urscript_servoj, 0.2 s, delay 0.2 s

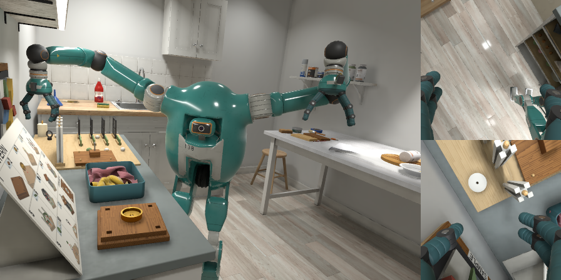R joints 70 124 -61 90 -64 88 69, 321 -611 218, 0 0 -100, -19 98 0, 73, tips 0 -46 146, 12 44 147, -12 45 147. L joints 117 125 -67 116 -66 101 -67, 325 453 338, 30 0 -95, 0 -100 0, 126, tips 0 75 145, 12 -74 147, -12 -74 147. Torso joints 451. Base. Camera 1319 176 451, -97 -11 -23, -14 99 10
servoj([1.2300, 2.1583, -1.0722, 1.5763, -1.1188, 1.5288, 1.1975]) # right
rq_move(107) # right
set_thumb([0.000, -0.046, 0.146]) # right
set_index([0.012, 0.044, 0.147]) # right
set_middle([-0.012, 0.045, 0.147]) # right
servoj([2.0431, 2.1764, -1.1612, 2.0301, -1.1537, 1.7544, -1.1681]) # left
rq_move(0) # left
set_thumb([0.000, 0.075, 0.145]) # left
set_index([0.012, -0.074, 0.147]) # left
set_middle([-0.012, -0.074, 0.147]) # left
set_torso([0.451])
set_base([0.000, 0.000, 0.0000])

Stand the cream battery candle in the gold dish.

servoj([1.2292, 2.1648, -1.0806, 1.5747, -1.1135, 1.5225, 1.1867]) # right
rq_move(105) # right
set_thumb([0.000, -0.047, 0.146]) # right
set_index([0.012, 0.045, 0.147]) # right
servoj([2.0472, 2.1789, -1.1539, 2.0392, -1.1497, 1.7599, -1.1592]) # left
set_base([-0.019, -0.016, -0.0351])
